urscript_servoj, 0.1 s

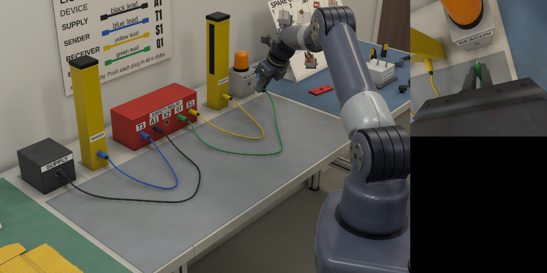R joints 64 66 43 19 51 -44, 425 -615 854, 39 -22 -89, -49 -87 0, 14. Torso joints 455. Base. Camera 147 1142 1660, 23 -84 -49, -97 -25 -1
servoj([1.1155, 1.1448, 0.7447, 0.3384, 0.8844, -0.7744])
rq_move(223)
set_torso([0.455])
set_base([0.000, 0.000, 0.0000])

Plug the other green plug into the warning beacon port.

servoj([1.1171, 1.1542, 0.7256, 0.3364, 0.8941, -0.7719])
rq_move(255)
set_base([0.000, 0.000, -0.0001])
